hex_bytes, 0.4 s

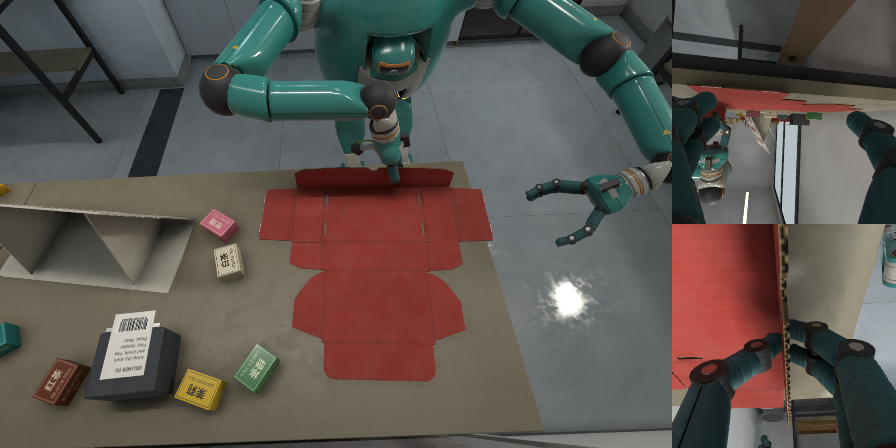R 125 645 520, 26 97 0, 1 0 100, 0, tips 0 -8 145, 12 7 147, -12 7 146. L 452 643 394, -85 50 -17, 20 0 -98, 108, tips 0 62 146, 12 -63 147, -12 -63 147. Base. Camera 1491, -3 86 51, 100 4 0

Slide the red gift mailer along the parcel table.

56799B8AB800800800FFF80080080080080080080080080080080080080080080057D8007C07FD80089D8008008A0800800800800
